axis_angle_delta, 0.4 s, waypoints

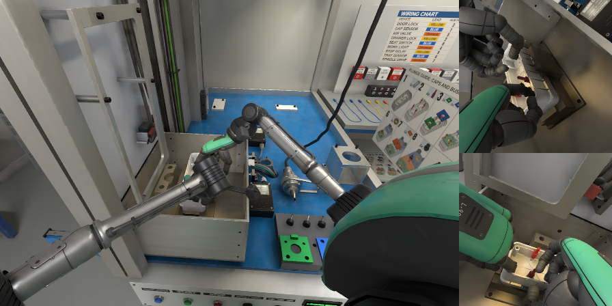R 496 -291 997, -15 19 -97, 74 68 1, 10, tips 18 30 106, 18 65 107, 6 44 74, -10 40 66, -21 39 60. L 442 -202 960, 11 33 -94, -83 54 10, 0, tips 33 -78 95, 26 -110 121, 5 -40 64, -10 -37 59, -22 -38 54. Base. Head -36 36. Camera 82 -49 1437, 65 -47 -60, -58 -81 2

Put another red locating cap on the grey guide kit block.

right position: 1.2 1.4 -2.1; rotation: 0.11 0.22 0.97 3.6; gripper: 1.0; thumb: 0.0 0.0 0.0; index: 0.0 0.0 0.0; middle: 0.0 0.0 0.0; ring: 0.0 0.0 0.0; little: 0.0 0.0 -0.1
left position: -0.2 0.0 -0.7; rotation: 0.63 0.77 -0.15 2.1; thumb: 0.0 0.0 0.0; index: 0.8 0.3 0.1; middle: 0.0 0.0 0.0; ring: 0.0 0.0 0.1; little: 0.0 0.0 0.0
